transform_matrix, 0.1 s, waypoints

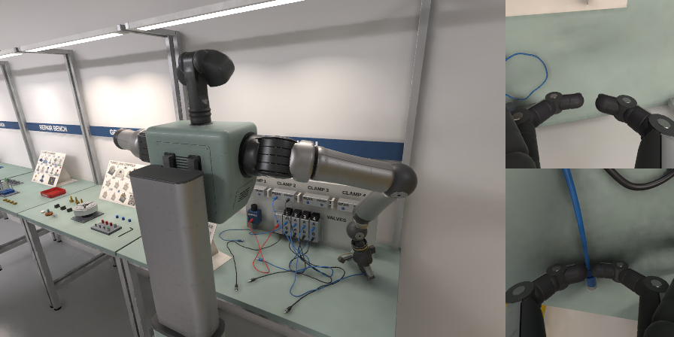R 454 -452 0, 19 -18 -96, 79 61 5, 2, tips 0 -11 127, 23 103 129, 0 8 130, -23 103 129. L 459 432 201, 7 -2 -100, 33 94 0, 11, tips 0 15 129, 23 -103 129, 0 -14 130, -23 -103 129. Base. Camera -587 -534 793, 83 47 -31, 48 -87 -5
right matrix: -0.585 0.787 0.195 0.454 0.769 0.615 -0.177 -0.452 -0.259 0.046 -0.965 0.000; gripper: 0.002; thumb: 0.000 -0.011 0.127; index: 0.023 0.103 0.129; middle: 0.000 0.008 0.130; ring: -0.023 0.103 0.129
left matrix: -0.941 0.332 0.066 0.459 0.332 0.943 -0.024 0.432 -0.070 -0.001 -0.998 0.201; gripper: 0.011; thumb: 0.000 0.015 0.129; index: 0.023 -0.103 0.129; middle: 0.000 -0.014 0.130; ring: -0.023 -0.103 0.129
base: 0.000 0.000 0.000

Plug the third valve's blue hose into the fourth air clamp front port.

right matrix: -0.589 0.785 0.194 0.453 0.767 0.618 -0.173 -0.451 -0.256 0.047 -0.966 -0.004; gripper: 0.001; thumb: 0.000 -0.005 0.124; index: 0.023 0.097 0.134; middle: 0.000 -0.004 0.121; ring: -0.023 0.098 0.133
left matrix: -0.942 0.330 0.066 0.460 0.329 0.944 -0.030 0.432 -0.072 -0.006 -0.997 0.201; middle: 0.000 -0.014 0.131
